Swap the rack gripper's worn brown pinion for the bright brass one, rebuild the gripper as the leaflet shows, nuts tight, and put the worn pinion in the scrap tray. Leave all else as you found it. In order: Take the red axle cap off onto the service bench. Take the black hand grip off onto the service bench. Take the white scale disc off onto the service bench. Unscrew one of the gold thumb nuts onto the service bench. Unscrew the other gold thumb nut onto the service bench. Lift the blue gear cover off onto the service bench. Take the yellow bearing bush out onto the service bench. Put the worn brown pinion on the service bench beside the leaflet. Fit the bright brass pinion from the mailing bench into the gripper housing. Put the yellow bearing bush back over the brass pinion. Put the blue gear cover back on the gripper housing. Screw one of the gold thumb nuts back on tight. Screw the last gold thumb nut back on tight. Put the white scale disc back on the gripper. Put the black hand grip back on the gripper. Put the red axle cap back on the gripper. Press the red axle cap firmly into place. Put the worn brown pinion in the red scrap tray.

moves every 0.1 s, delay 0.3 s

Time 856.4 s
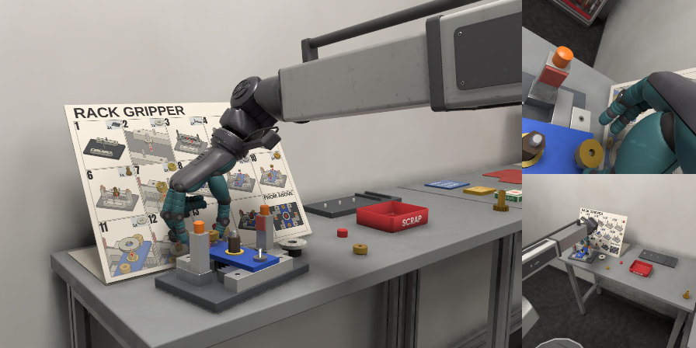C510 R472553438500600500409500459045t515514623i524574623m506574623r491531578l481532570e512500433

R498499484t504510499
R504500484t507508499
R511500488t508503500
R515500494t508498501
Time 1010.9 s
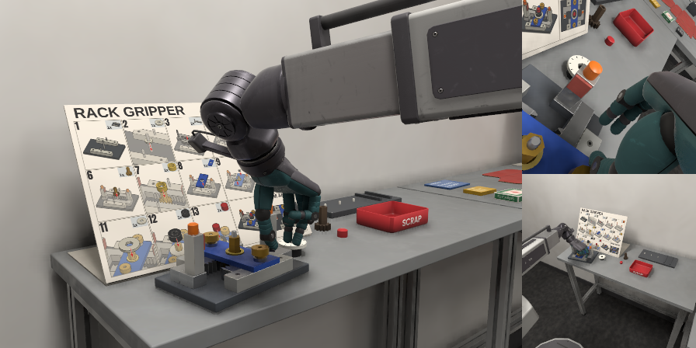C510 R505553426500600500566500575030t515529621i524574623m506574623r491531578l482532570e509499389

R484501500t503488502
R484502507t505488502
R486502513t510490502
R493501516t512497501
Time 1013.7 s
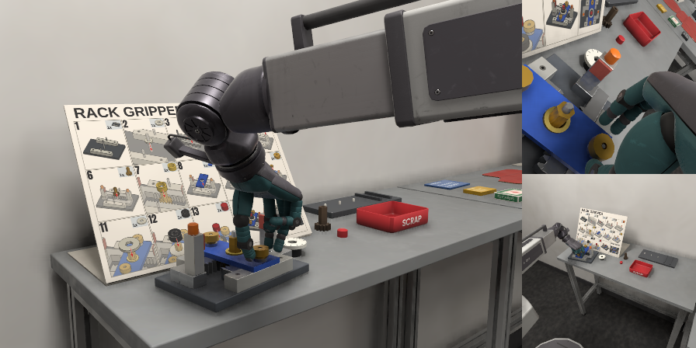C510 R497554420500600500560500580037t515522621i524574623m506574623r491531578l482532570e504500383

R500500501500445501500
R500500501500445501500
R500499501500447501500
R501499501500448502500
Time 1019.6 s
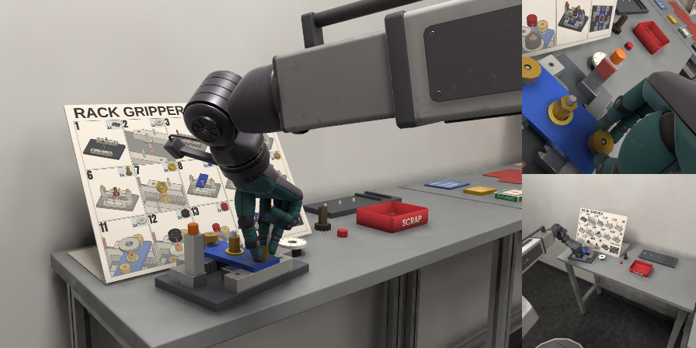C510 R498553419500600500555500584016t510531621i524562622m506561622r492528564l483531556e506500381

R499497501t501499500i500502500
R499487501t502496500i500505500m500505500r500500501l500500501
R499476502500499499500t504491500i500509500m500512499r499501506l499500502
R502467508500495499500t504489500i500512500m500515499l499500508
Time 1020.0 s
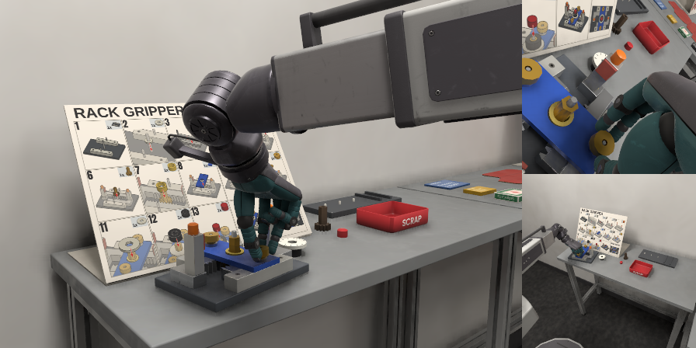C510 R497553419500600500555500583020t509528621i525564623m506563623r492528565l483531557e506500381

R505465516499490500500t503489500i499513500m500513500r499502509l500500510
R509472527499483500500t502491501i499511501m500509501r500502508l500501509
R513484537500477500500i499506501r500501503
R516497545501472501500i500502500r500501503l500501503
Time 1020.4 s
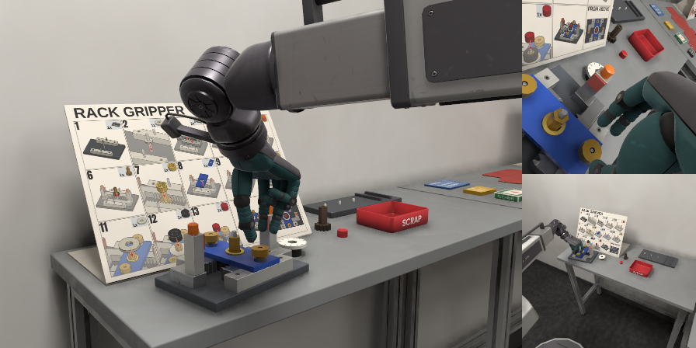C510 R497544421500600500553500585038t513521621i525573623m506574622r492529569l482531559e506492382

R518508549501469501500l500501502
R518517549500468500500l500501502
R517523547500470500500l500500502
R515531541501475501500
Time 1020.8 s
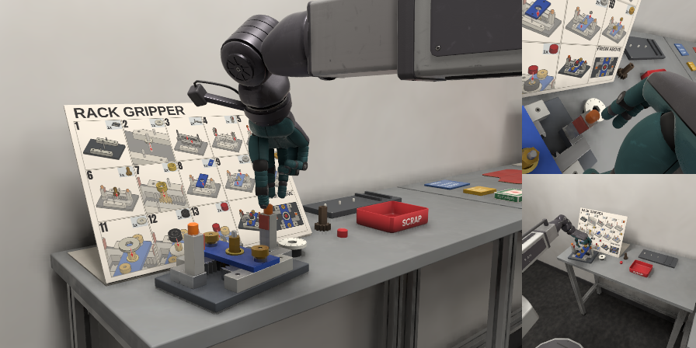C510 R502537434500600499524501597056t514512622i524583624m506583623r492531576l482532568e518486391

R512537532501480501500l500500501
R507536520501487501500
R503530510501494501500
R501518503
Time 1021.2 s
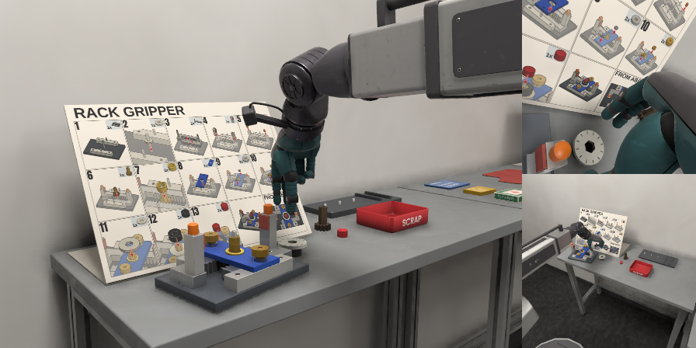C510 R508546453501600499482501598056t514512622i524583623m506583623r492531578l482532570e532493408

R501508501
R500502500500500500500
hold
R500501501
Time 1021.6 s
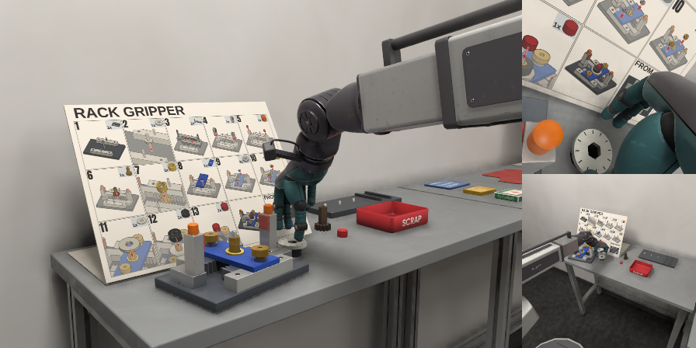C510 R510558459500600500470500596057t514512622i524583623m506583623r492531578l482532570e536503413

R501505501500498500500
R502510501500497500500
R501512500500497500500
R500510500
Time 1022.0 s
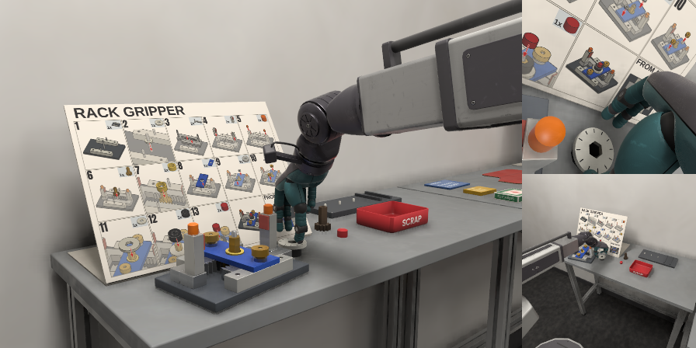C510 R510558459500600500470500595057t514512622i524583623m506583623r492531578l482532570e536503413

R500505501500499500500
R500502501
hold
hold
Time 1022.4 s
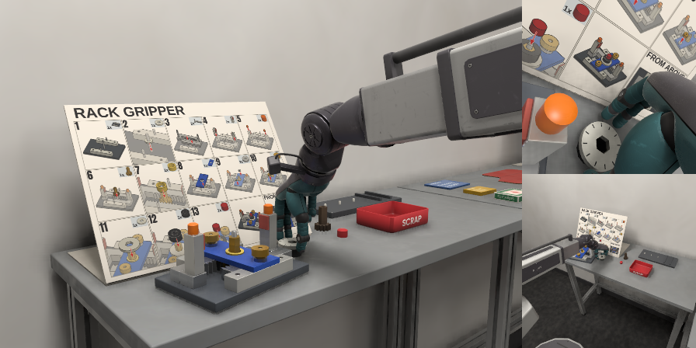C510 R511563459500600500467500594057t514512622i524583623m506583623r492531578l482532570e538507414

Rt501502500i500499500m500498500
Rt501506500i500496500m500495500
Rm500495500
Ri500496500m500494500
Ri500496500m500494500
Ri500496500m500494500
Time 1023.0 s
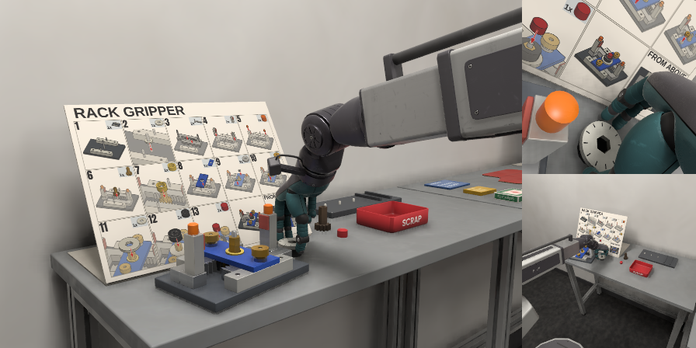C510 R511563459500600500466500594051t515515622i524581623m506580623r492531578l482532570e538507414

Rt499501500i500495500m500494500
Rt499498500i500494500m500499500
Ri500494500
Ri500494500
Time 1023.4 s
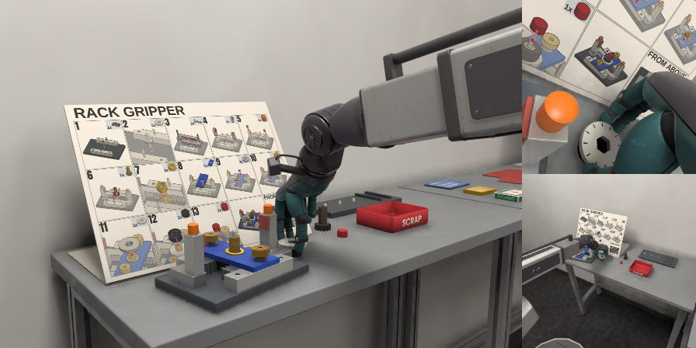C510 R511563459500600500466500594043t516517622i524576623m506574623r492531578l482532570e538507414

Rt501506499i500498500m500496499r500500499
Rt501512498i499498499m500494498r500499496l501500498
Rt501514497i499497499m500493498l501499496
Rt501512498i499495499r500499496l502499496
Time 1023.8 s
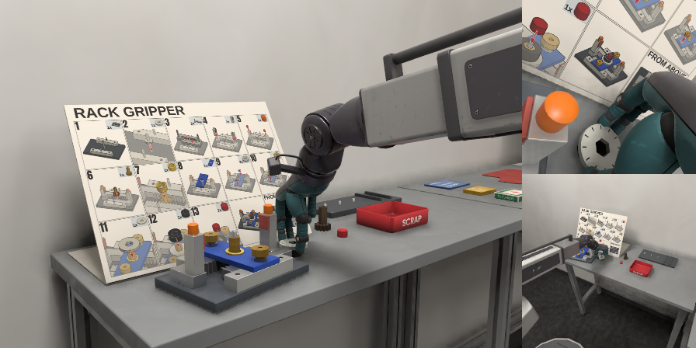C510 R511563459500600500466500594043t515514622i524571623m506573623r492531578l482532570e538507414

Ri500493499r500499496l502499496
Rr500499496l501500496
R500499500r500499496l501499496
R500497500i499494499r500499496l501499496
R500495501r500499496l501500496
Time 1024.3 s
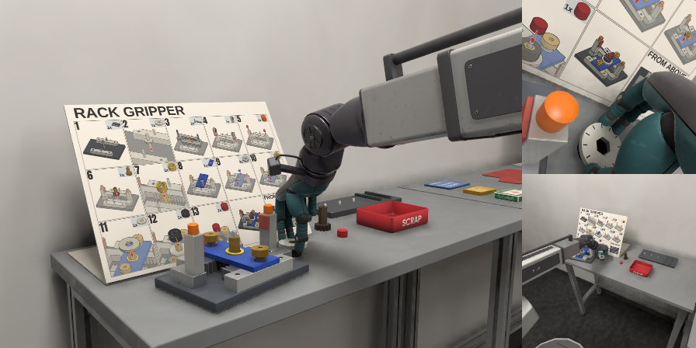C510 R511563459500600500466500594039t515517622i524571623m506571623r492530574l483531565e538507414

R500493501r500499496
R500491501r500499496
R500490501r500500496l500500498
R500491501
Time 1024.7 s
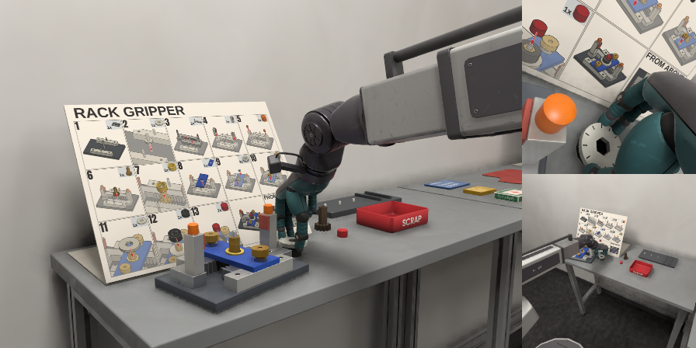C510 R511562459500600500466500594039t515517622i524571623m506571623r492529570l484530560e538506414

R500495501
Rr500500497
hold
R500500500
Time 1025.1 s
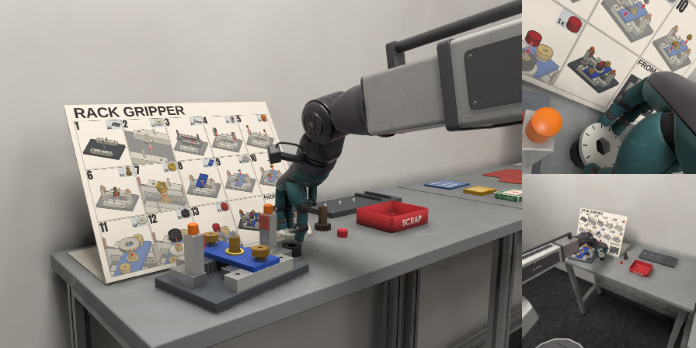C510 R511558459500600500466500594039t515517622i524571623m506571623r492528566l484531557e538503414

R500498500
R499489500
R498478499500501500500
R496466494500505500500
R492460489500509500500
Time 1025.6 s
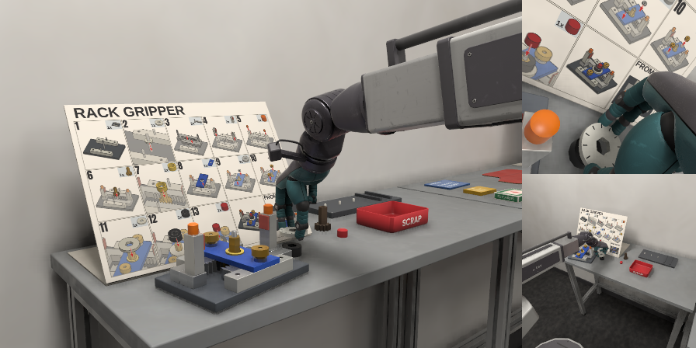C510 R511557459500600500466500594039t515517622i524571623m506571623r492528565l483531556e538503414

R484463481500515499500
R477471474499520499500
R471483467499525499500
R468493463500529499500
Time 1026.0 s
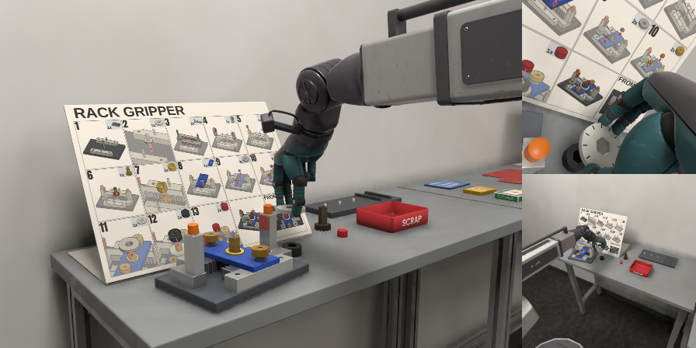C510 R509544456500600500473500596039t515517622i524571623m506571623r492528565l483531556e535492410

R467503462500530499500
R469509464500528500500
R475517472499522499500
R483522481499516499500
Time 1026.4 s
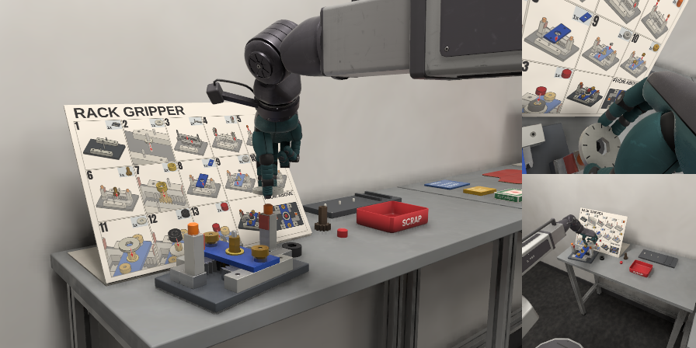C510 R498536443501600500507500600039t515517622i524571623m506571623r492528565l483531556e518485398

R490524491
R496522497499503500500
R499514500
hold
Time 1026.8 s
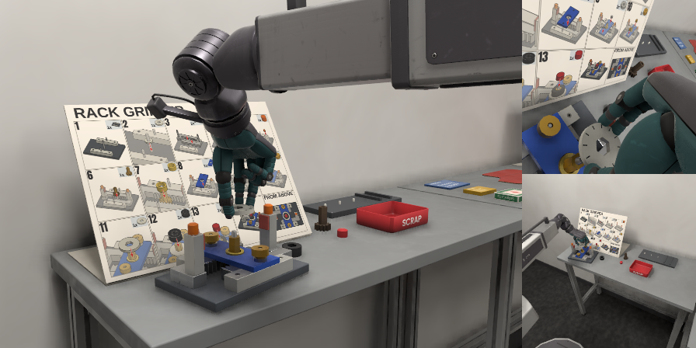C510 R488542430501600500539500592039t515517622i524571623m506571623r492528565l483531556e501490390

hold
hold
hold
hold
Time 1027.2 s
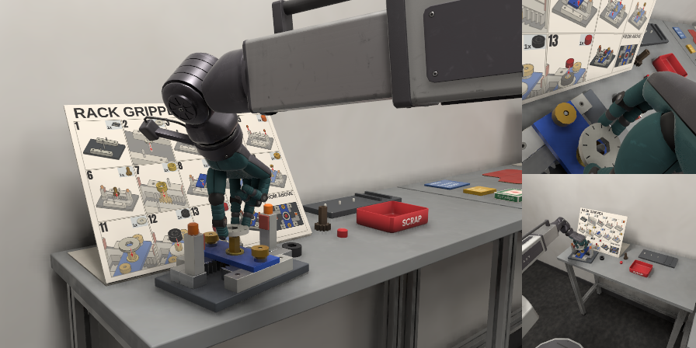C510 R487548429501600499542500591039t515517622i524571623m506571623r492528565l483531556e499495389

R501499502
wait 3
R501503502496499501500t501517497i499491499m500490498r499501499l500501502
R502506503492499503500t502523494i499489498m500488496
R503507504492499503500i499488498r500501498l500500501
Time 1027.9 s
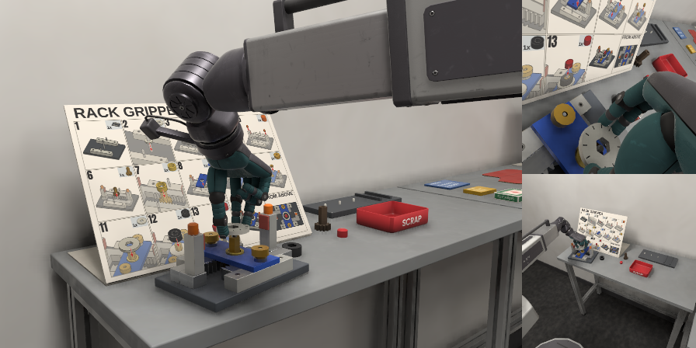C510 R487547429501600499541501591039t515517622i524571623m506571623r492528565l483531556e499495389

R502505503494500502500t502524494m500488496r500500498
R501503501497500501500
R499502499
R499502498
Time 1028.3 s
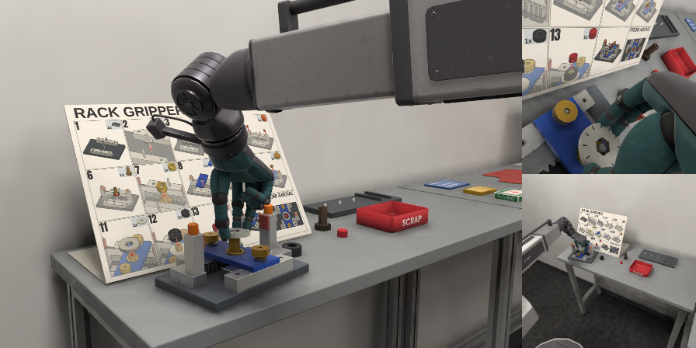C510 R487549430499600492540508591038t515517622i524571623m506571623r492529565l483531557e501494393

R499502498
R498502498504500499500
R498501499507500497500
R498500500508500497500
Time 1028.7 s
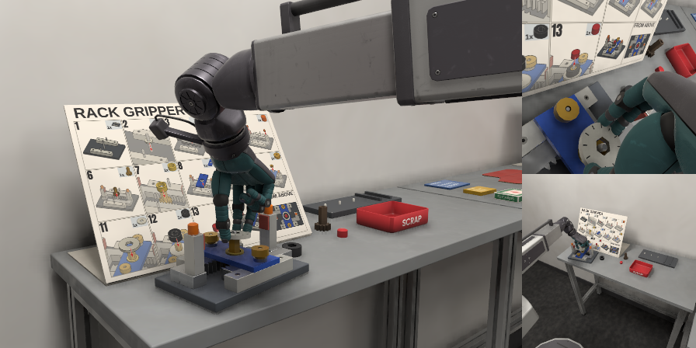C510 R488550429498599488540512591038t515517622i524570623m507571623r492529564l483531557e501494394

R498500501506500497500
R500500500504500498500
R502500500
R503500500
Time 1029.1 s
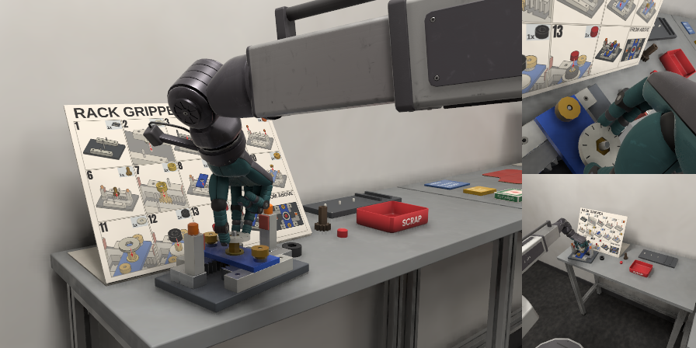C510 R487551429501600496540503591038t515518622i524571623m507571623r492529564l483531557e500497390

R503501501
hold
hold
R500501502
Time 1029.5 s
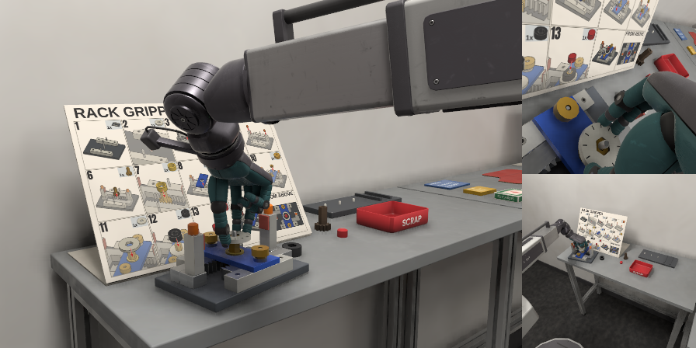C510 R488550429502600500540499592038t515518622i524571623m507571623r492529564l483531557e499497389

R499501502
hold
hold
hold
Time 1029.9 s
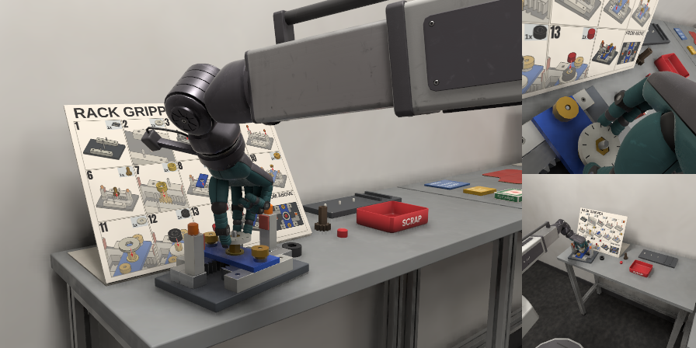C510 R488551429502600500540499592038t516518622i524571623m507571623r492529564l483531557e499498389

R500505501
R501511500
R501511500
R500507501t503523495m499487496
R500504501
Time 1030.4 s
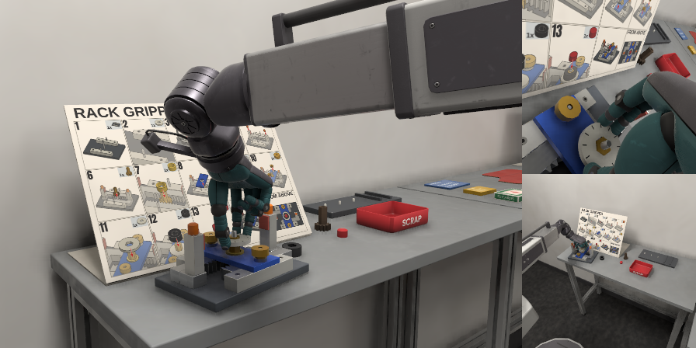C510 R488552429502600500540499592038t515518622i524571623m507571623r492529564l483531557e499498389

hold
hold
Rt502521495i498488498m499488496
hold
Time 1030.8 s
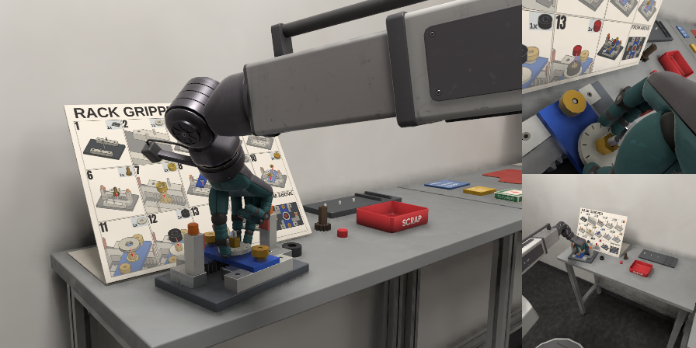C510 R488555429502600500540499591034t516520622i524569623m507569623r492529564l483531557e499501389

Rt501516496i499490498m499490497
Rt500506499i500496499m500497499
Rt500501500i501500500m501500500r499500500
Rt500499500i500503500m501502500r500500501l500500501
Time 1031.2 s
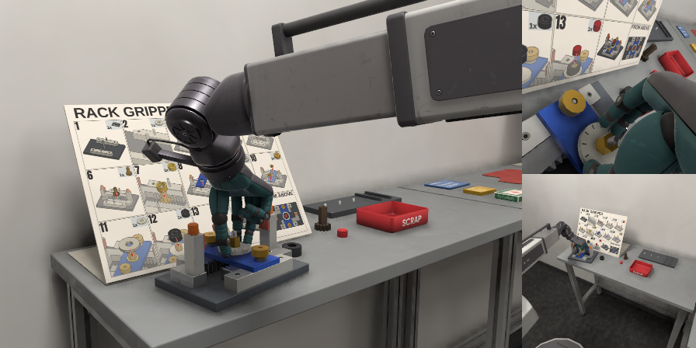C510 R488555429502600499540500592035t517520622i524570623m506569623r492529564l483531557e499501389

R500501501t500498500m500502500
Ri500502500
R500498501t500497500i500503500m500503500
R500488502t499493500i500508500m500510500r500500503l500500502
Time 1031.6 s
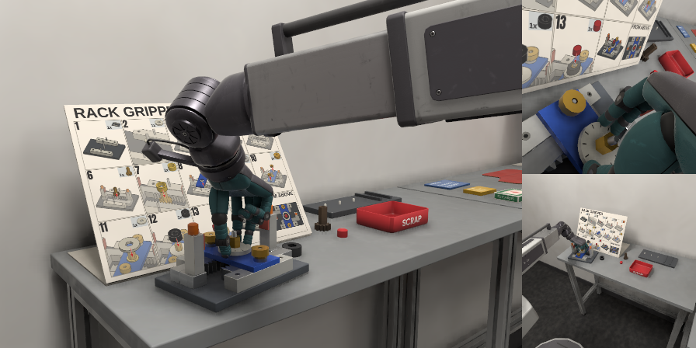C510 R488555429502600499540500591037t517519622i524571623m507571623r492529564l483531557e499501389

R501475503500499500500t499491500i500509500m500511500r500499506l500501505
R506462508500496500500t499495500m500508500r499501509l501500507
R511456514500491501500t499499500m500502500r499502507l500501508
R518462523500485501500t499503500r499503506l500501508
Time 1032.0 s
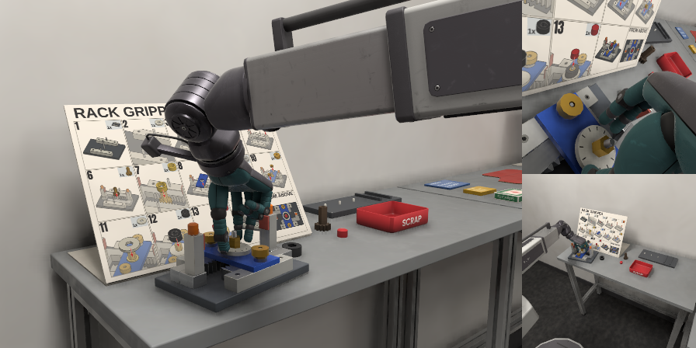C510 R488552429502600500540499592049t516514622i524577623m507578623r492529566l482530559e499499389

R524474530500479500500t500503500r500501503
R530490537500474500500r500501502l500501502
R532503541500472501500r500500501l500501502
R531518540500473501500
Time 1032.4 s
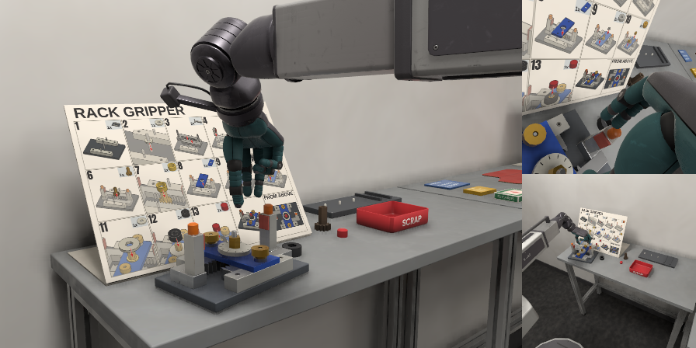C510 R493535436502600499525500597055t515512622i524582623m507582623r491531576l482531568e507486392

R527530536501476501500
R521542527501481501500
R515547518500487501500
R509544510500493501500
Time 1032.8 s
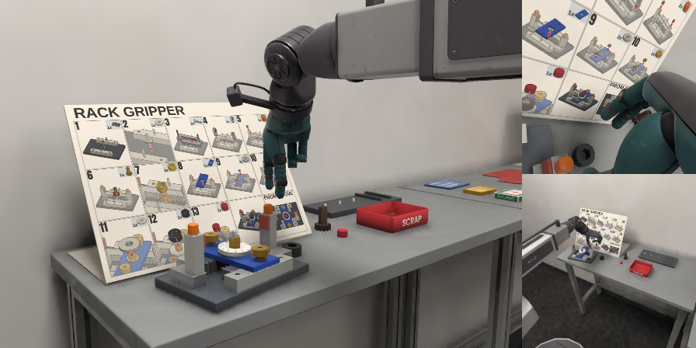C510 R505539452502600499486501599054t515513622i524582623m507582623r491531578l482532570e526486405

R504535504
R501520501
hold
hold
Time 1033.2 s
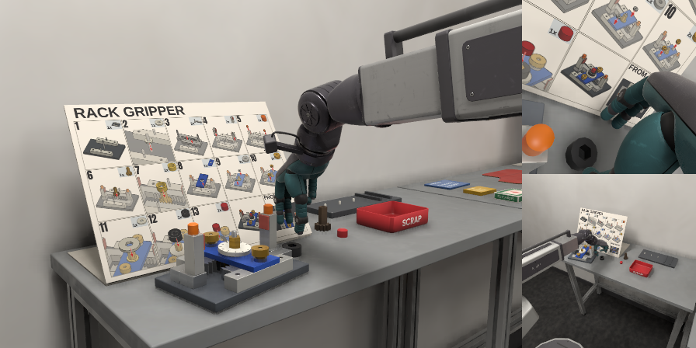C510 R511556459500600500470500595053t515513622i524582623m507582623r491531578l482532570e537500413

hold
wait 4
R499508500500501500500t500503500i499498500m500497500
R499516500500502500500i499500500
R499516500500502500500t500510499i499497500m500494499r500499497l501500499
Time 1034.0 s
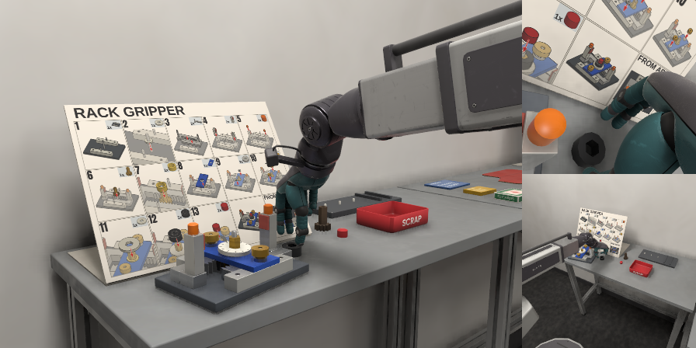C510 R511559459500600500470500595053t515513622i524582623m507582623r491531578l482532570e537504413

R499511500500502500500t500501500i500499500m500499500r500500499l500500501
R500506500t500503499i500498500m500498499l500500501
Rt501509498i500495500m500495499r500499496l501500498
Rt500497500i500499500m500502500r500500501l500500501
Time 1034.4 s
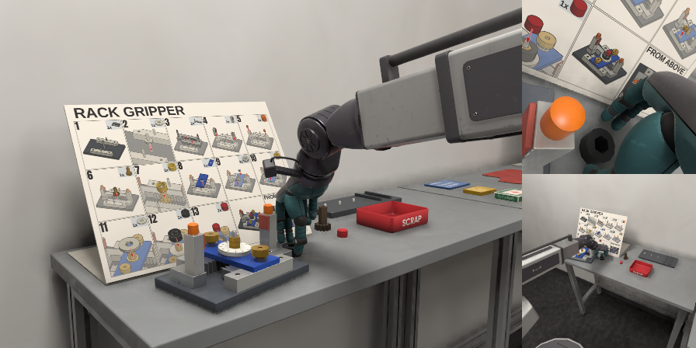C510 R511564458500600500472500596047t515517622i523581623m507578623r491531578l482532570e536508413

R500500501r500500501
Rt499497502i500497500m500500501
Rt500502501i500495500m500495501
R500500502t500504500i500494500m500495500
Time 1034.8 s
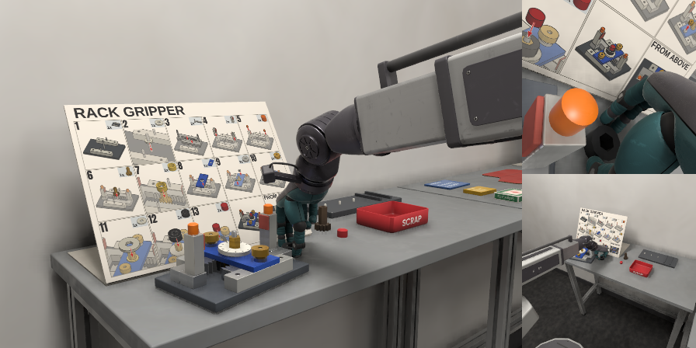C510 R511566458500600500473500596037t516523621i523577623m507575622r491531576l482532568e536510413

Rt500505500i500493500m500494500
Rt500505500i500493500m500494500
Ri500493500m500494500
Rt500505500i500493500m500494500
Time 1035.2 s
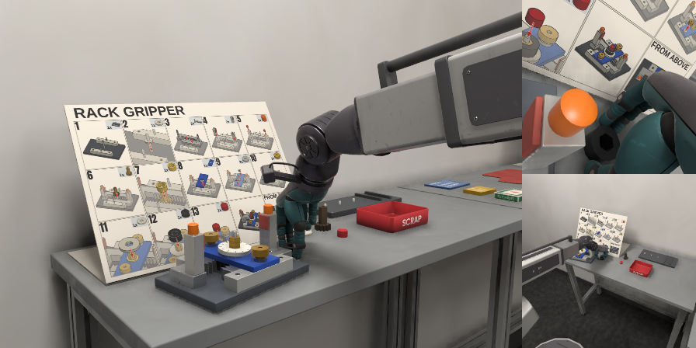C510 R511566458500600500473500596038t515520622i523573623m507574623r491531578l482532570e536510413

Rt500500499i500498500m500494500
R500500500t500505498i500496499m500498499r500500499
Rt501513497i499494499m499496498r500499497l501500498
Rt502520495i499491498m499494497r500499496l502499496
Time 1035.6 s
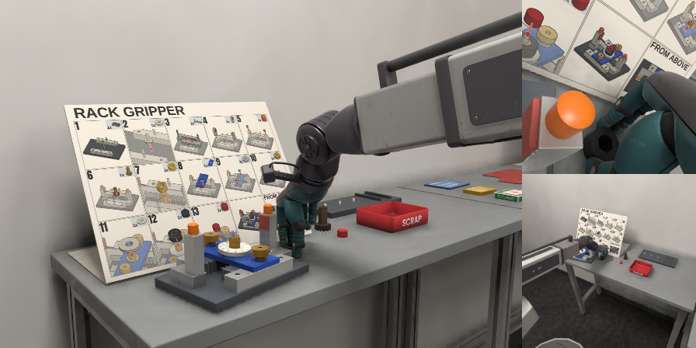C510 R511566459500600500473500596029t515523623i524566623m507567623r491531578l482532570e536510413

Rt502520495i499490498m499492497r500499496
Ri499488498m500491497r500499496l502500496
Rr500499496l502500496
Rr500499496l501500496
